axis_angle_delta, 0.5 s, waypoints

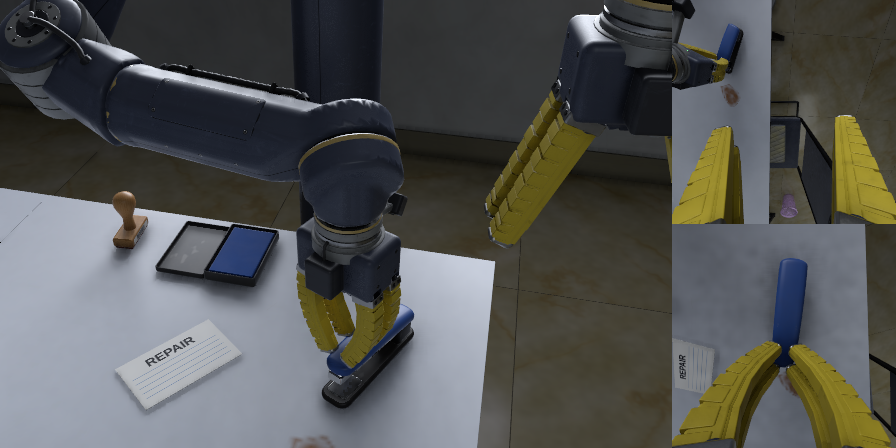R 581 55 69, 0 0 -100, 55 84 0, 8. L 687 242 312, 0 0 -100, 0 100 0, 110. Camera 1094 86 620, -80 -7 -60, -8 100 -1

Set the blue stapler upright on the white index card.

right position: -3.0 2.2 0.5; rotation: -0.69 0.65 -0.32 0.1; gripper: 6.5
left position: 0.0 0.0 0.0
